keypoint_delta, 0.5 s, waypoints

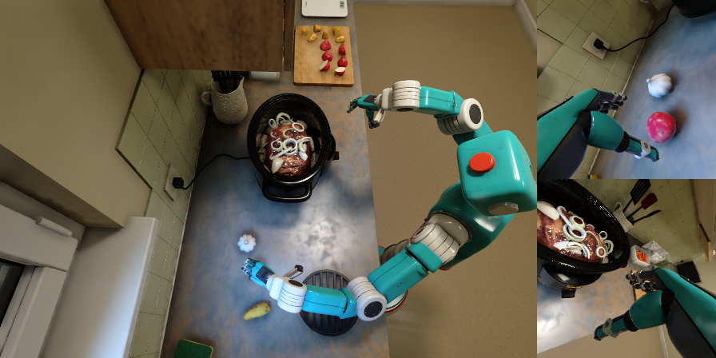R 240 677 529, 0 100 0, -66 0 75, 63, tips 10 -8 81, 14 69 82, 3 70 83, -8 70 80, -19 69 68. L -46 871 154, -22 96 17, 75 28 -60, 63, tips 10 8 81, 14 -69 82, 3 -70 83, -8 -70 80, -19 -69 68. Camera 958, -2 89 45, 100 2 0

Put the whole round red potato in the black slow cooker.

R500500500499500500499500500 L484565512499500500499500500
